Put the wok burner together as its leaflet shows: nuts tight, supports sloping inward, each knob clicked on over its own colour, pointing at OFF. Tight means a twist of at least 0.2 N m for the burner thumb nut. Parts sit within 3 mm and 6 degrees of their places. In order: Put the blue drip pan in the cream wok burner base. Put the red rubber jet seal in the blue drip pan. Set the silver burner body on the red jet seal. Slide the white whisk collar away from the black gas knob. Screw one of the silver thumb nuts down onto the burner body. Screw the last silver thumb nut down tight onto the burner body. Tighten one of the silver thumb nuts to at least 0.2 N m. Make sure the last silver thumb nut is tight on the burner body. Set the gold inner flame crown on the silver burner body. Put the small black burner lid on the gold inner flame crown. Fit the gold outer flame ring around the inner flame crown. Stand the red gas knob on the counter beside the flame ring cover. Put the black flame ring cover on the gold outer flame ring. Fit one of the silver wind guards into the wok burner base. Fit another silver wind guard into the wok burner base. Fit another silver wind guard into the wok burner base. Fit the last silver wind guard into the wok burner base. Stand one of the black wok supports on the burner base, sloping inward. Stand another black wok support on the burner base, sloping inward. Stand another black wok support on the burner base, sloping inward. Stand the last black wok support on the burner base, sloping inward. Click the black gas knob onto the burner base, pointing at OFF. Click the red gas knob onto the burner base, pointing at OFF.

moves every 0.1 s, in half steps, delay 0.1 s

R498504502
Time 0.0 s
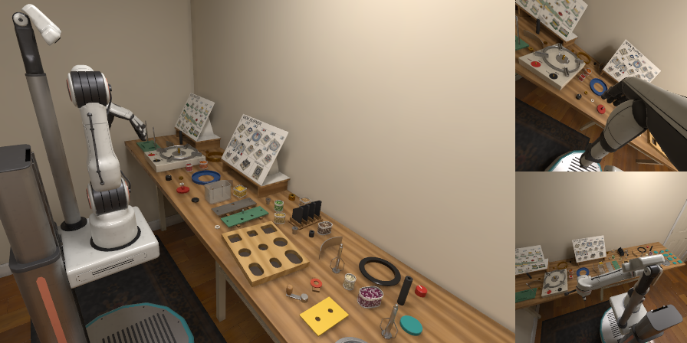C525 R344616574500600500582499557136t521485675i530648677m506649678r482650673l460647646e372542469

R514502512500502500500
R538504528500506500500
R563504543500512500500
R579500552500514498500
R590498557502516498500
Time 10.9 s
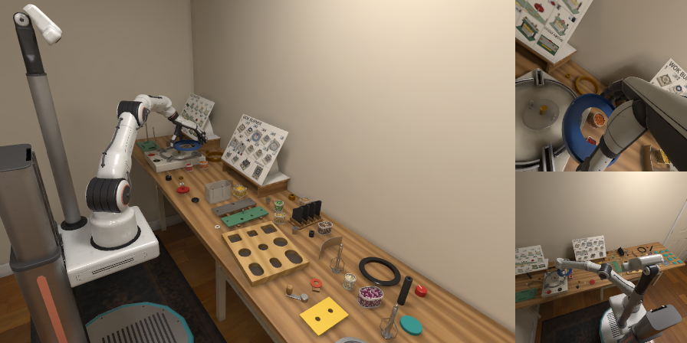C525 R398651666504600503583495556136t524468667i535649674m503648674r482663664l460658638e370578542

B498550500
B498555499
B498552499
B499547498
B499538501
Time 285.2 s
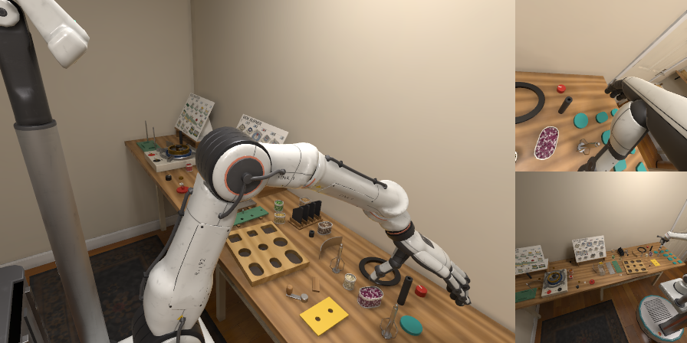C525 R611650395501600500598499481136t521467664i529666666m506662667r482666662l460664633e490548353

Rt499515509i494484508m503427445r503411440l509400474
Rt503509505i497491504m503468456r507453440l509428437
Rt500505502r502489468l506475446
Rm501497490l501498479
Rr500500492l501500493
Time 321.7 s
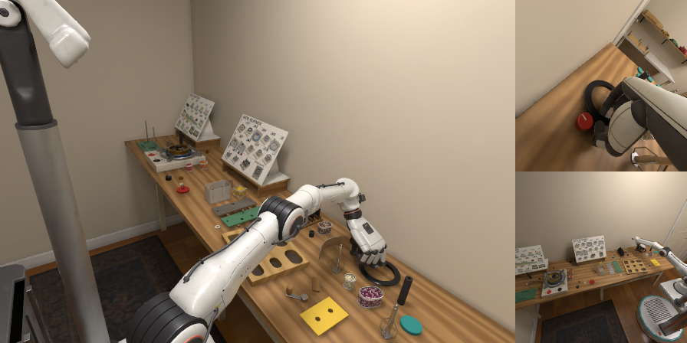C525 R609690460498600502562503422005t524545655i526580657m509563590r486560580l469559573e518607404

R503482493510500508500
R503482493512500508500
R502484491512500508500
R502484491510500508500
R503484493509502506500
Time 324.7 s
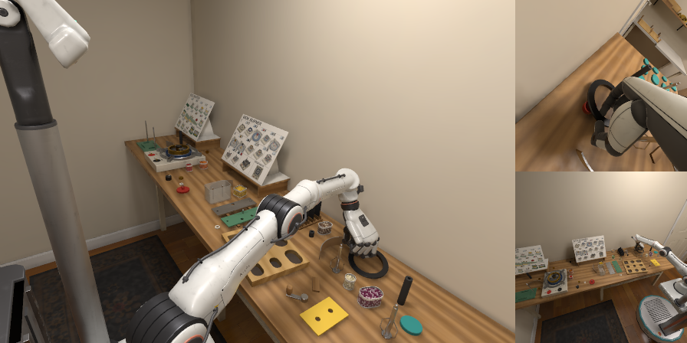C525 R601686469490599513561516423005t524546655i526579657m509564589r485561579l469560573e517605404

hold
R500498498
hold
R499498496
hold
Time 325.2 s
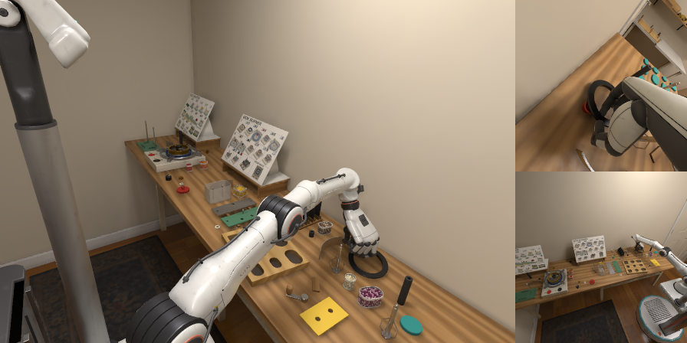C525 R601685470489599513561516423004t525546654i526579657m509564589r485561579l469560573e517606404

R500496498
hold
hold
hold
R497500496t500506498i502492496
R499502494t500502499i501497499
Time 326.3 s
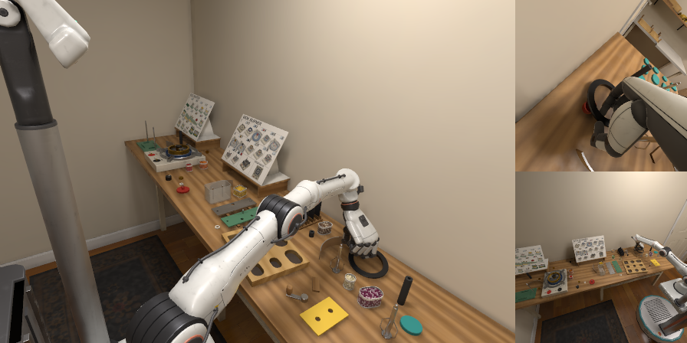C525 R601686470489599513561517423008t525543655i526581657m509564589r485561579l469560573e517606404

Rt499489501i499513499m500499508r501496504l500500504
Rt499492501i499511500m500497510r500498508l500498505
Rt499498499i499506500m500499510r500499506l502497508
Rt500504499m499500508r500500504
Rr500500503l501498504
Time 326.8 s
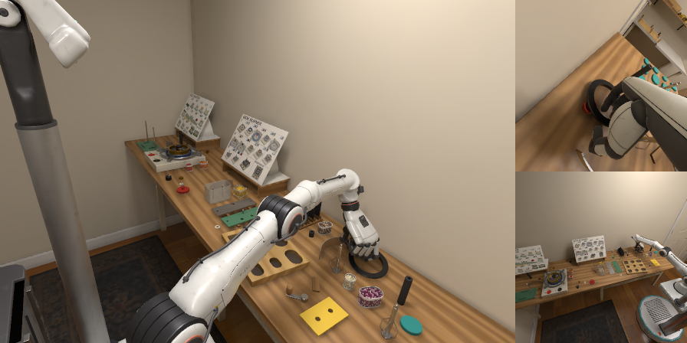C525 R601686469489599513561517423022t524534656i524595657m509561600r486558587l469557579e517606404

Rr500500503l500500502
Rm500500501r500500503l500500502
R499496496r500500503
R499494496r500500503
R499490496
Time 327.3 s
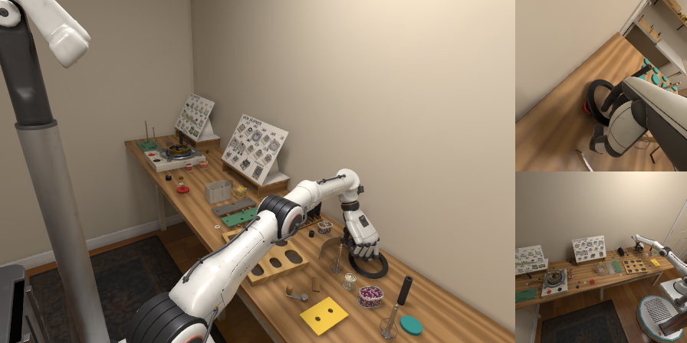C525 R601686469489599513561517423019t524538655i524595657m509561605r486557592l469556584e517606404

R499474496498500498500
R499458496495500495500
R496448499490500492500
R496448499486500488500
R496458499486500488500
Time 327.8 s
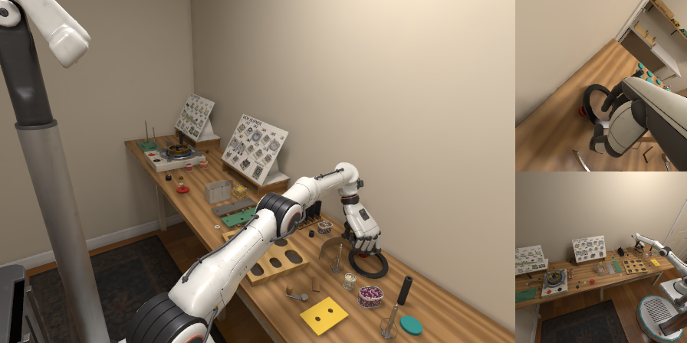C525 R602678469493599509562511422019t524538655i524595657m509561605r486557594l469556584e516605405

R495468497486500490500
R495482497
hold
hold
hold
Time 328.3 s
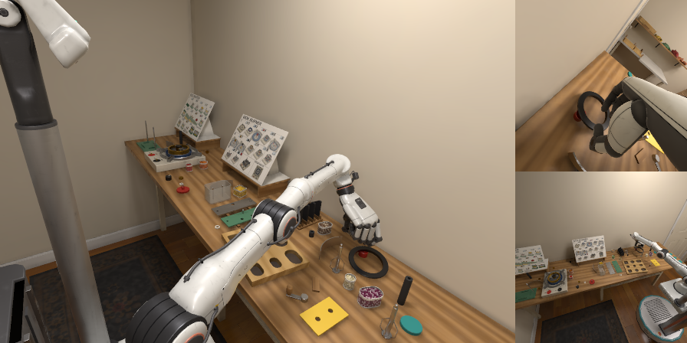C525 R601671469500600500562500421019t524538655i524595657m509561605r486557594l469556584e514612408

hold
hold
R499498494
hold
hold
hold
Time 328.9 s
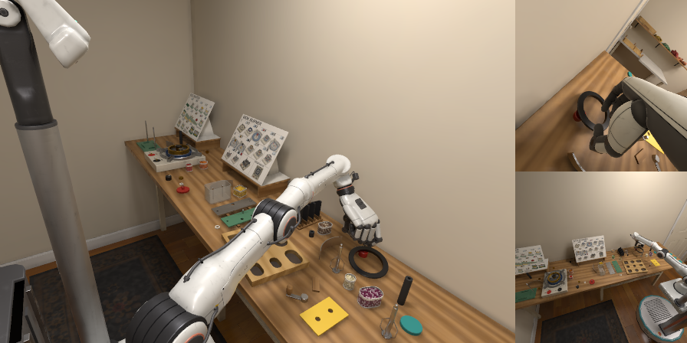C525 R601671469500600500562500421019t524538655i524595657m509561605r486557594l469556584e514611408

R497484496
R500468498
R500460498500498498500e504550509
R495466495e498500500
R495468493e495472495
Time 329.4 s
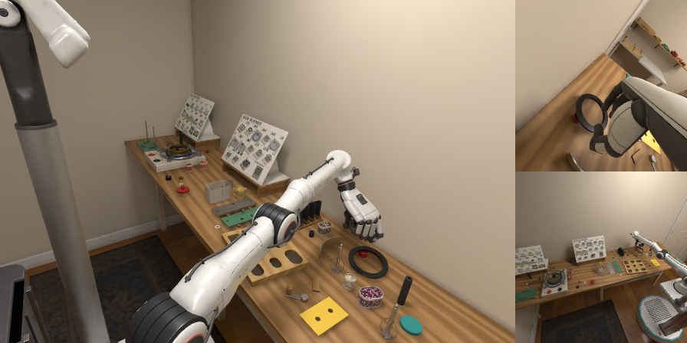C525 R602666469500600500562500422019t524538655i524595657m509561605r486557594l469556584e515616409

R497468493502500500500e502492500
Re503512504
hold
R497498494
hold
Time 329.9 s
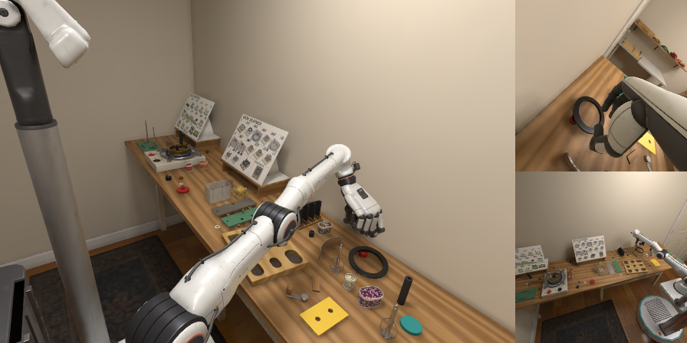C525 R601661469500600500563500422019t524538655i524595657m509561605r486557594l469556584e515614409

hold
hold
R499498496
R503496495500496500500e496460489
R504498491502492498500e490412479
R504496487504490497500
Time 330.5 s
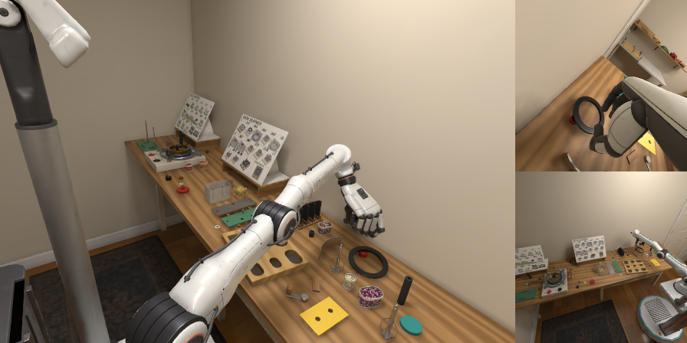C525 R601661469500600500564500423019t524538655i524595657m509561605r486557594l469556584e514610408

R502498487504490497500
R510496486506486497500
R515498481505480495500
R518496478507474493500
R516496479509472492500
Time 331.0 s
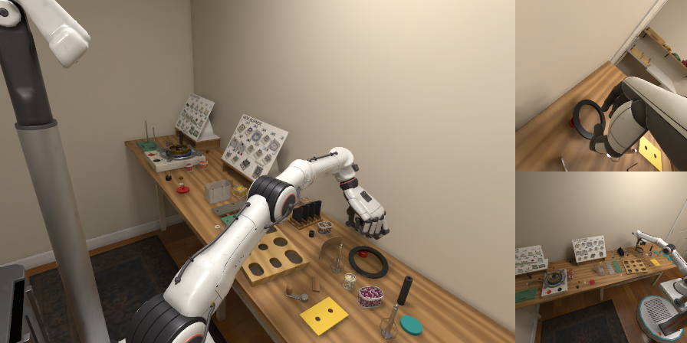C525 R604661465503600503575500433019t524538655i524595657m509561605r486557594l469556584e510585398

R516496477509474492500
R516496475507474493500
R516498475507474493500
R518496476507474493500
R516498479507474493500
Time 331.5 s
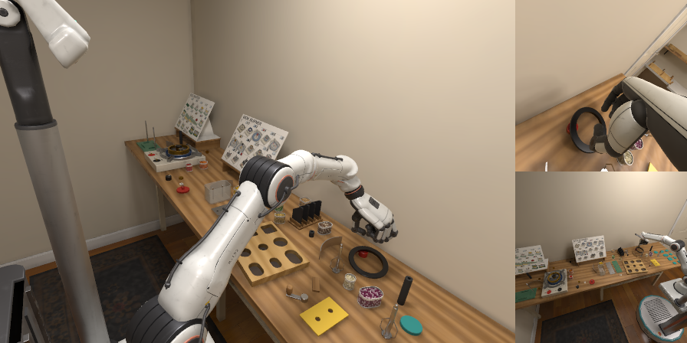C525 R609661460507599510588499452019t524538655i524595657m509561605r486557594l469556584e506573389

R516496479507474495500
R515498481507478495500
R513496483505482495500
R506498489504490497500
hold
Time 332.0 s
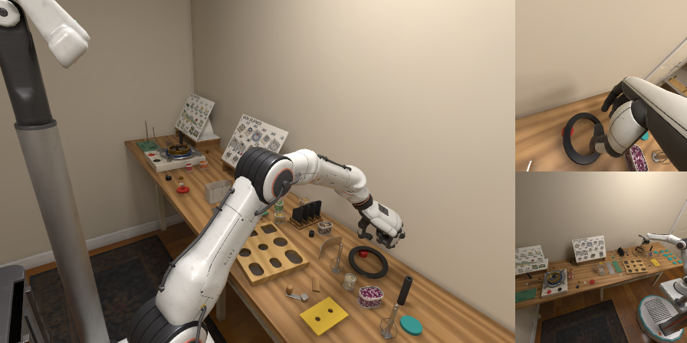C525 R613661456508598517596496473019t524538655i524595657m509561605r486557594l469556584e505565381

hold
hold
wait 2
R500498500
hold
hold
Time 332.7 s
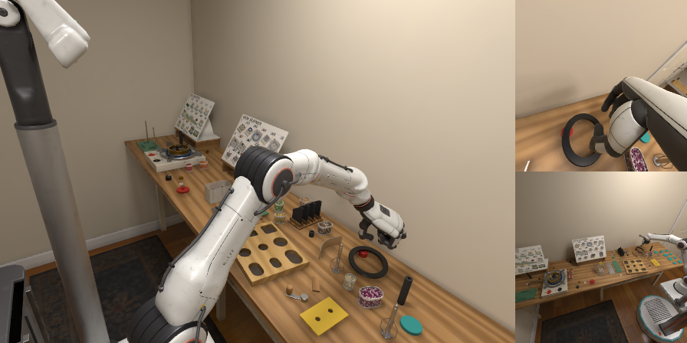C525 R614661456509598518596496474019t524538655i524595657m509561605r486557594l469556584e505565380

hold
Rt500496503i499507502m500501503
Rt500476516i499522505m499511523r499500508l501499504
Rt498447517i497559502m497550550r496523547l501500527
Rt497425496i504572492m497599544r495576563l494539561
Rt497441482i508557486m499605514r494620534l484598546
Rt498467479i505526488m501568491r499600498l487613502
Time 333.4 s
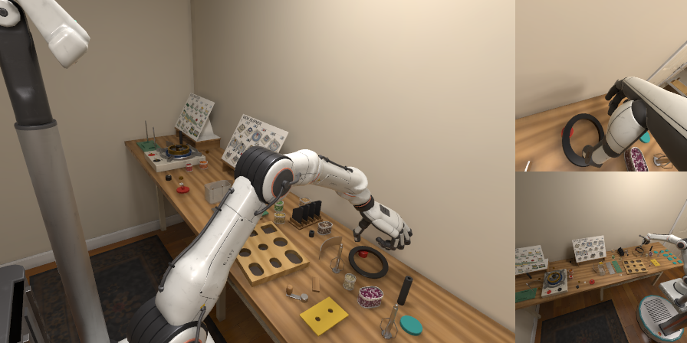C525 R614661456509598518597496474133t522482672i522656660m505615658r482585646l469560622e505565380

Rt500488487i503510494m500526490r502549484l489577469
Rm500508496r503514492l501526479
Rl501509488
R498506498t500505503i501495505m500495505r500496505l505495506
R498524498502500500500t500509509i501489511m500489512r500489512l503493508
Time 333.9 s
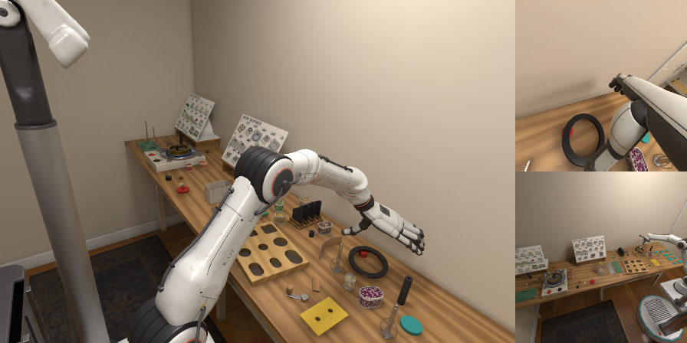C525 R614661456509598518597496474136t521448649i529685647m506685649r482685644l456676620e505565380

R498540498t500512512i500488512m500488512r500487512
R498546498502500500500t500511509i500488511m500488511r500487511l502492508
R495542497t500511506i500488510m500487510r500487510l501492508
R495536497502500500500t500509505i500489509m500489508r500490508l501492508
R498522498t500506504i500495504m500495504r500496504l500496504
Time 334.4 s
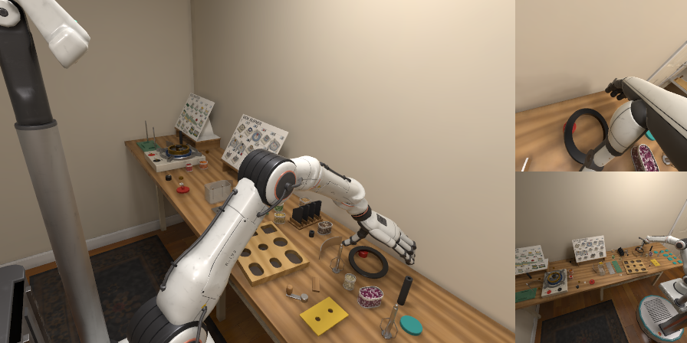C525 R613671456509598519597496474136t521464663i530667664m506667666r482667661l460665633e507567382

R500510498t500503503i500497503m500498502r500498502l500496503
Rt500502501
Rt500502501i500498501
Rt500498499i500497501m500498501
Rt500498499i500500499m500499500
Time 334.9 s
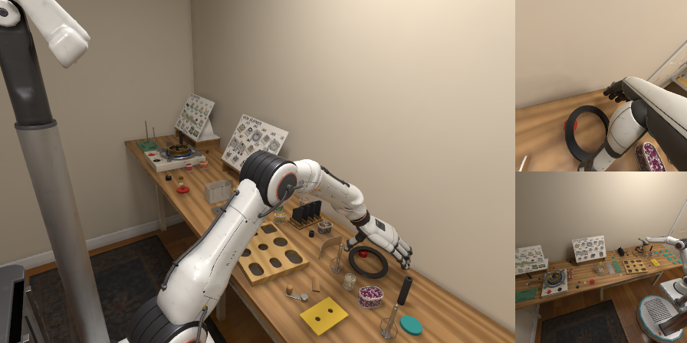C525 R613674456509598519597496474136t521472668i530660670m506661671r483661666l460658638e507568382

Rt500501501
Rm500501500
Rt500502501m500501500
hold
hold
R498514502
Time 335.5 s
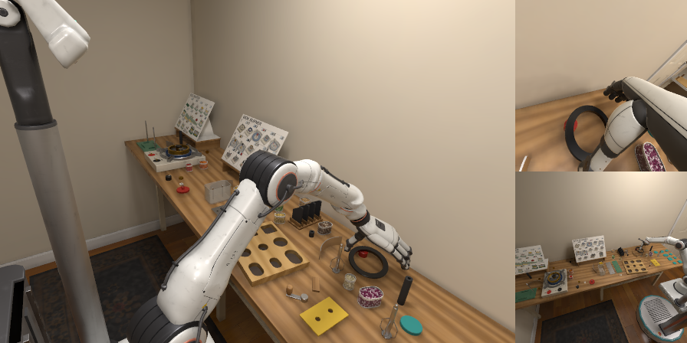C525 R613674456509598519597496474136t521473669i530660669m506661671r483661666l460658638e507568382

R497528507
R497536507
R498528502
R498526498
R500522498
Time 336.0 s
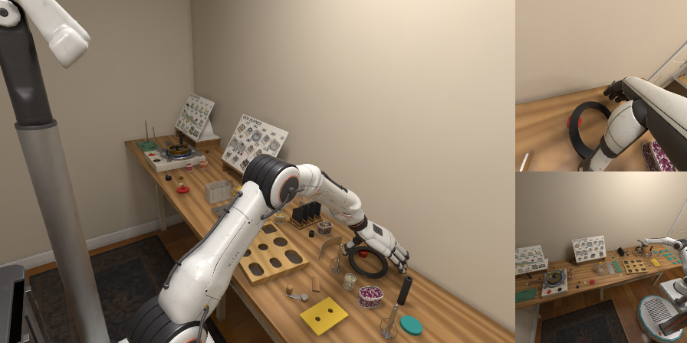C525 R613681458509598519597496474136t521473669i530660669m506661671r483661666l460658638e509571385

R500512498
hold
hold
Ri501494504m500494505
Ri501486505m500485503
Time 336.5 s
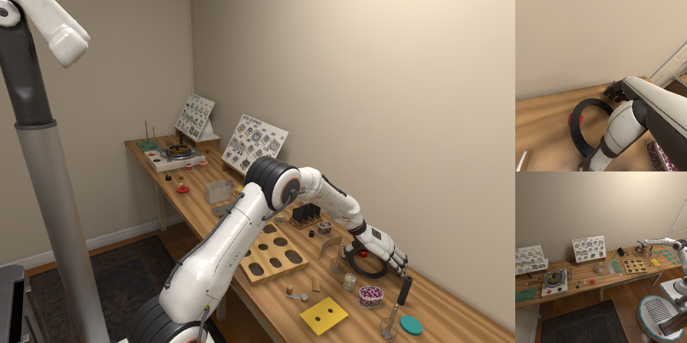C525 R613685458509598519597496474136t521473669i530660670m506661671r483661666l460658638e510572386

Ri502486505m499485503
Ri501485504m499485502
Ri500485503m499487502
Ri500485503m500487502
Ri500485502m500488501
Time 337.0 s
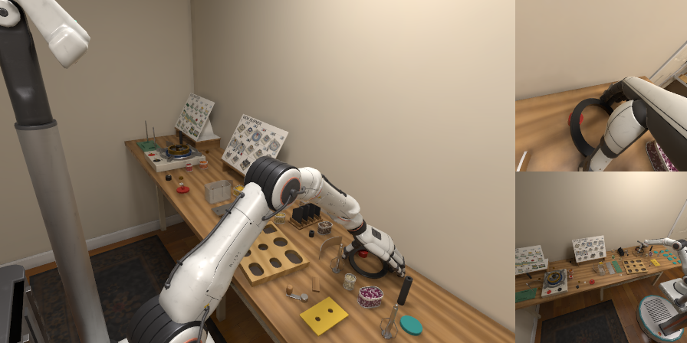C525 R613685458509598519597496474136t521473669i531636677m505636677r483661666l460658638e510572386

Ri500485501m500489501
Ri499485500m500488500
Ri498485501m501488500
Ri498485500m501487499
Ri498485500m501487499
R498494498
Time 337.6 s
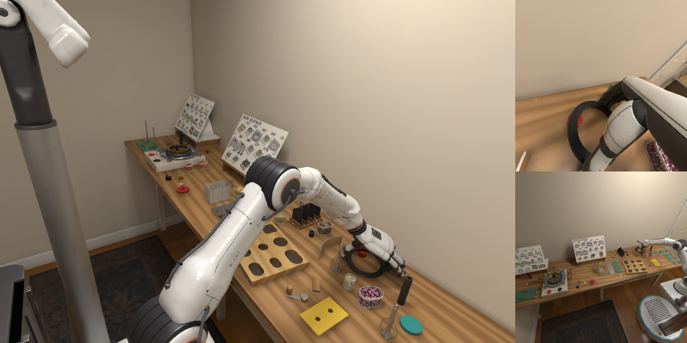C525 R613684458509598519597496474136t522468667i531626679m505626678r483661666l460658638e510572386

R497470496t499506502
R497444496
R500434498
R500444498
R502466498
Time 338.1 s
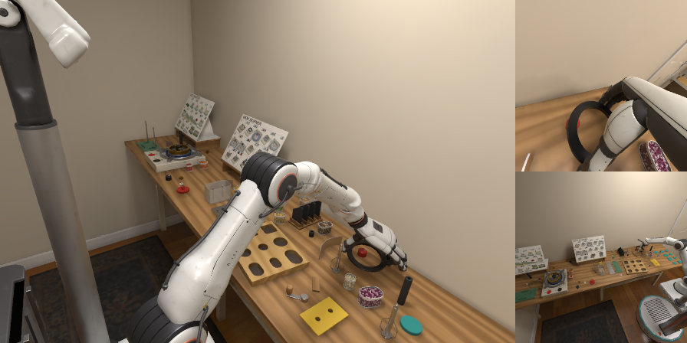C525 R612676458509598519596496474136t522467667i530625678m505624678r483661666l460658638e507569383

hold
hold
hold
hold
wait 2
R497470496
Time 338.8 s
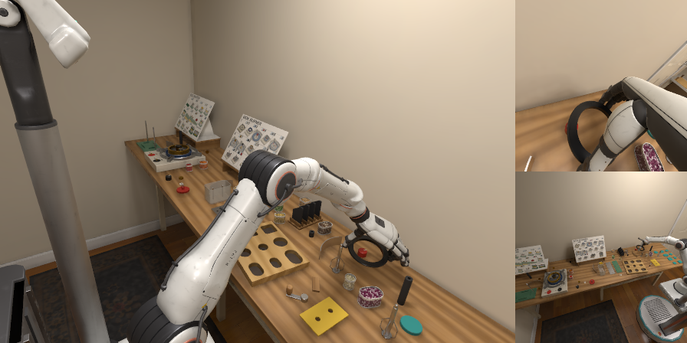C525 R613672458509598519597496474136t523467667i530625678m505624678r483661666l460658638e507568382

R497442496
R498412498
R491406504500498502500
R468416516498490500500
R442434527496482499500
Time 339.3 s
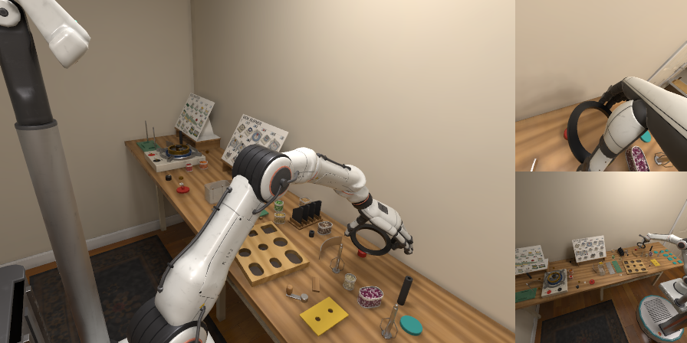C525 R612657458509598520597496475136t523467667i530625678m505624678r483661666l460658638e503563379

R423464535494476499500
R414486538494474499500
R408498542494474499500
R408496542493474497500
R406494542494472499500
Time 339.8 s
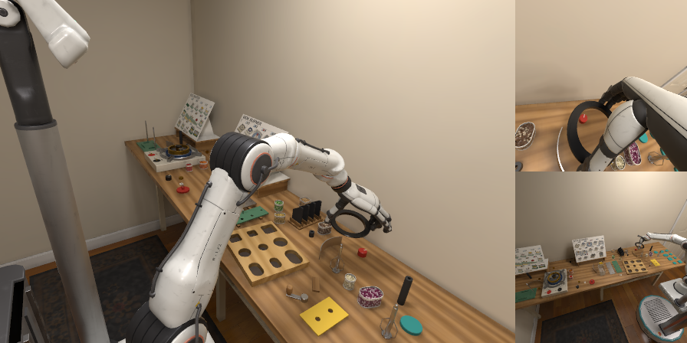C525 R592648468507598516600493496136t523467667i530625678m505624678r482661666l460658638e492556376

R406494544494472499500
R410496541494472499500
R408496540494472499500
R406498540494474501500
R406498542494474501500
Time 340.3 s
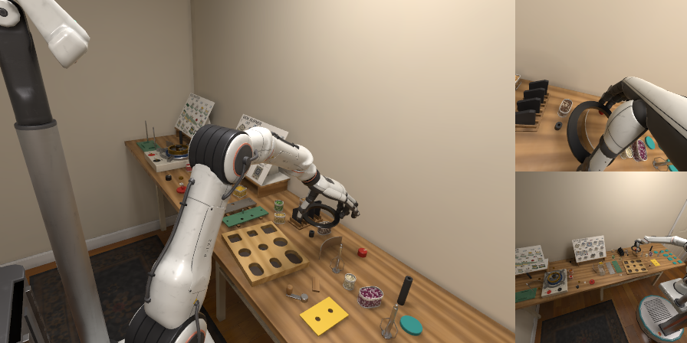C525 R566648480507599511597490522136t523467667i530625678m505624678r482661666l460658638e483552375

R406498544494472499500
R408494543494472499500
R410494541494474499500
R416494538494476501500
R434496529496482501500
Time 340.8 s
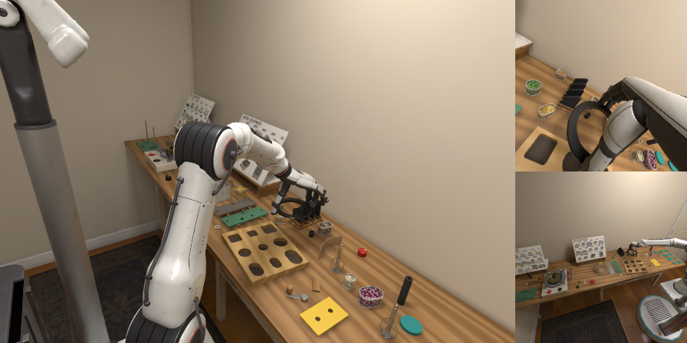C525 R541648492508599506588490546136t523467667i530625678m505624678r482661666l460658638e476551376

R457496520498486500500
R478496510
hold
R501496496500500502500
R501496496
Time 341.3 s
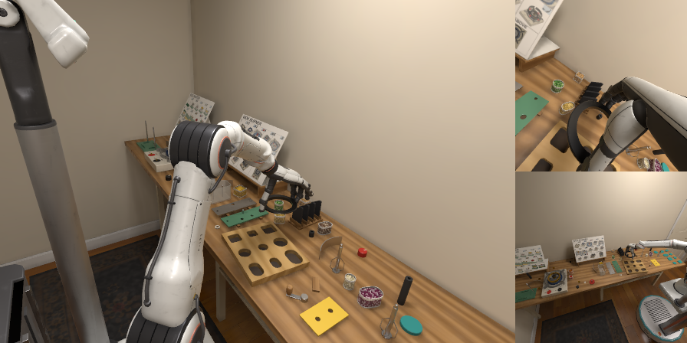C525 R530648497508600504583491556136t523467667i530625678m505624678r482661666l460658638e473552377

R499496496500500502500
hold
hold
hold
B500502500
B500507500
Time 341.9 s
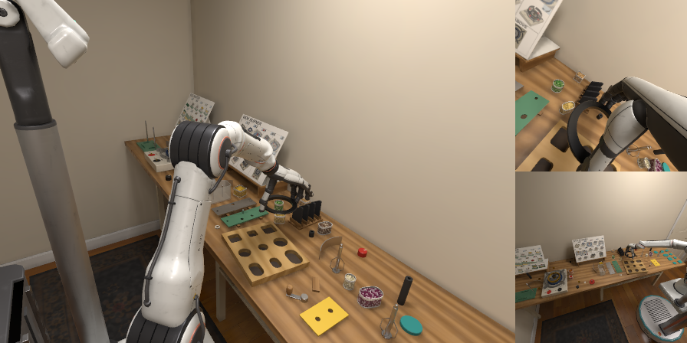C525 R530648497507600504583492556136t523467667i530625678m505624678r482661666l460658638e474552377

B500512500
B499517500
B499522500
B499527500
B499532500
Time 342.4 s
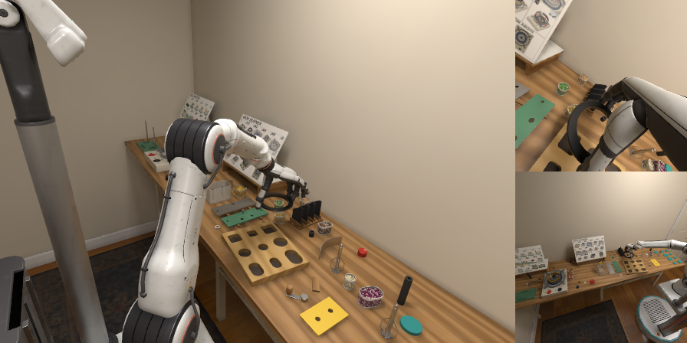C525 R526648503507600504583492556136t523467667i530625678m505624678r482661666l460658638e469552383

B499536500
R500494498 B498540501
B498544501
B498548500
B498552500
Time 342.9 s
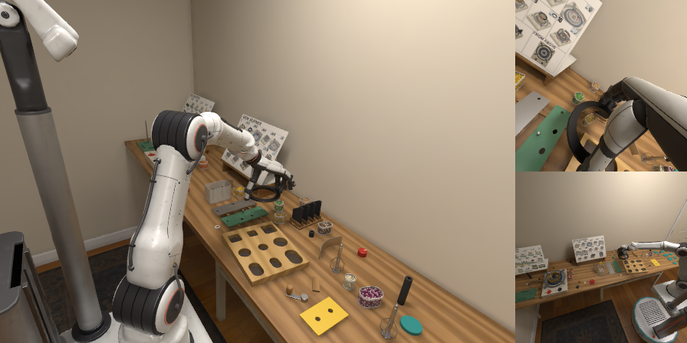C525 R513648519507600504582492556136t523467667i530625678m505624678r482661666l460658638e457552400

B498556500
B498559500
B498562501
B498564501
B498566500
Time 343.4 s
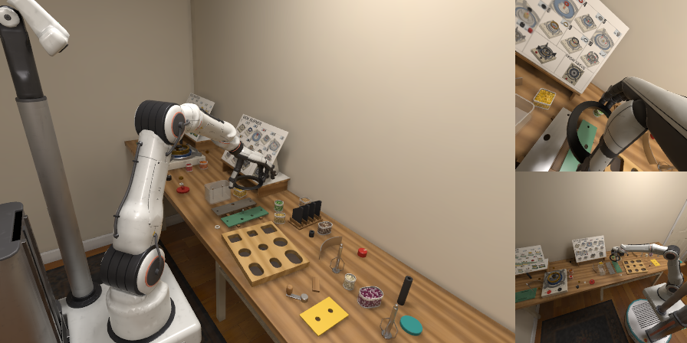C525 R495648544507600504582492556136t523467667i530625678m505624678r482661666l460658638e438552424

B497569500
B497570501
B497573501
B498574500
B497578499
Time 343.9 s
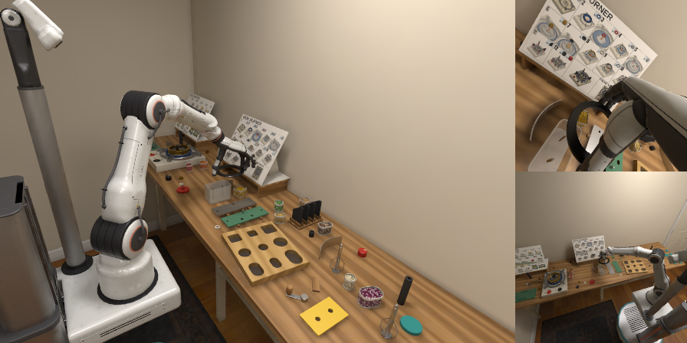C525 R474645572506600506583492555136t523467667i530625678m505624678r482661666l460658638e412552461

B497579502
B497576501
B498573500
B497571500
B497570501
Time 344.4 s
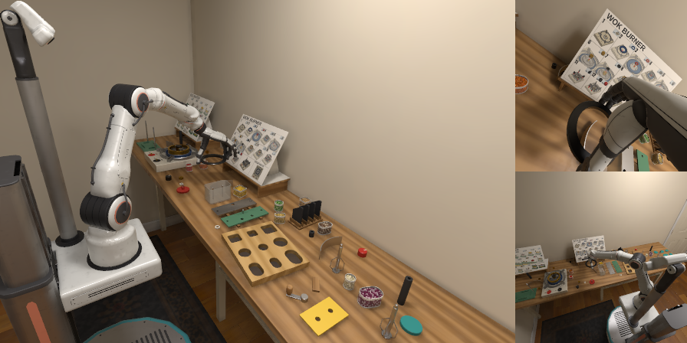C525 R447647607507600504582492556136t523467667i530625678m505624678r482661666l460658638e390553491

B497570501
B498570501
B498568500
B498567500
B498564500
